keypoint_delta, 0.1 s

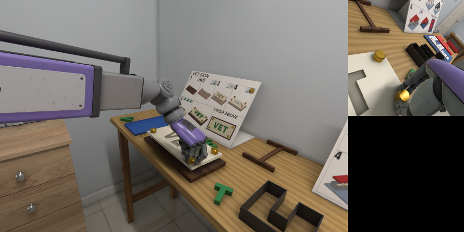R 66 325 483, 0 100 2, 88 1 -47, 17, tips 14 30 122, 24 62 123, 6 63 123, -8 29 64, -17 31 56. Base. Camera 391, 1 36 93, 100 -2 0

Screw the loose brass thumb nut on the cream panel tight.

R500499502520500496481500496t503517494i498491498m500492497r500500499l501500501 B500500500
